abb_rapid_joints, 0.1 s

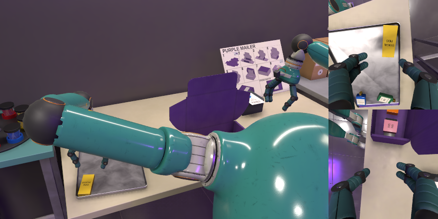R joints 89 77 -34 109 109 -102 38, 460 -224 195, -4 25 -97, 94 34 5, 60, tips 0 -39 145, 12 37 146, -12 38 147. L joints 76 122 -67 113 -71 68 94, 370 505 81, 1 0 -100, 14 99 0, 70, tips 0 44 145, 12 -43 146, -12 -43 147. Torso joints 379. Base. Camera -439 398 713, 86 -16 -48, -19 -98 -1
T_ROB_R: MoveAbsJ [89.3,77.1,-34.0,109.3,108.6,-101.9,37.7], vmax, fine, tool0;
T_ROB_R: g_MoveTo 59.5;
T_ROB_R: Set_thumb [0.0,-39.0,145.4];
T_ROB_R: Set_index [11.5,37.4,146.4];
T_ROB_R: Set_middle [-11.5,37.8,146.8];
T_ROB_L: MoveAbsJ [76.0,122.2,-66.9,113.0,-71.1,67.6,93.6], vmax, fine, tool0;
T_ROB_L: g_MoveTo 70.0;
T_ROB_L: Set_thumb [0.0,44.2,145.4];
T_ROB_L: Set_index [11.5,-43.3,146.5];
T_ROB_L: Set_middle [-11.5,-42.6,146.5];
Set_torso [379.1];
Set_base [0.0,0.0,0.0];

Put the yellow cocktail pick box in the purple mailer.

T_ROB_R: g_MoveTo 60.1;
T_ROB_R: Set_thumb [0.0,-39.5,145.4];
T_ROB_R: Set_index [11.5,37.3,146.5];
T_ROB_R: Set_middle [-11.5,38.1,146.8];
T_ROB_L: MoveAbsJ [73.0,120.2,-69.5,113.5,-73.8,62.1,94.7], vmax, fine, tool0;
T_ROB_L: g_MoveTo 69.9;
T_ROB_L: Set_thumb [0.0,43.9,145.8];
T_ROB_L: Set_index [11.5,-43.1,146.5];
T_ROB_L: Set_middle [-11.5,-42.0,146.7];
Set_base [-0.2,-0.1,0.0];
